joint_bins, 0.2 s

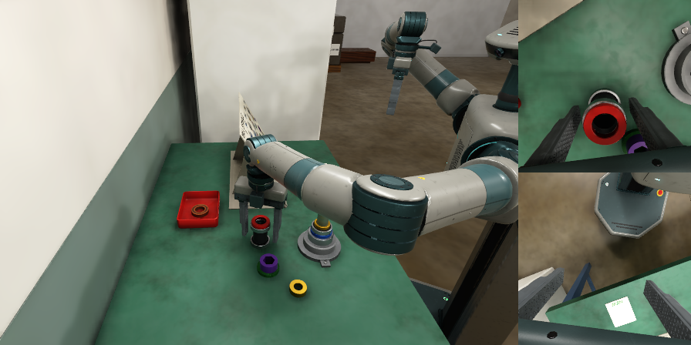R joints 118 38 -68 130 -47 103 -78, 339 -155 273, 0 0 -100, 0 100 0, 128. L joints 112 60 -116 101 100 -81 136, 586 413 34, 0 0 -100, -99 -13 0, 77. Torso joints 605. Base. Camera 321 998 616, 36 -78 -51, -90 -43 1

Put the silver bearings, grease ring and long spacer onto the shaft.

128 128 128 128 128 128 128 255 124 128 127 128 126 131 129 154 128 128 128 128
